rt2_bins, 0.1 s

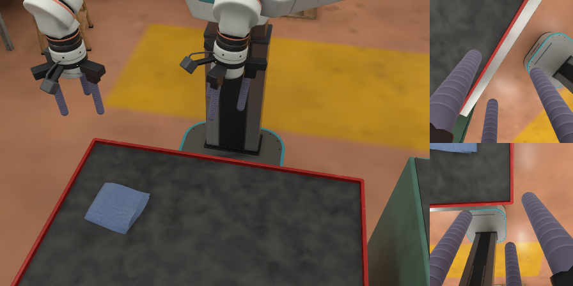R 666 -230 1129, 0 1 -100, 70 -72 -1, 74. L 608 71 1129, 7 -11 -99, -71 -70 3, 73. Camera 1327 205 1766, -68 -14 -72, -20 98 0

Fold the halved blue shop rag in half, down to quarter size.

0 128 128 128 128 128 128 92 125 131 129 133 131 128 96
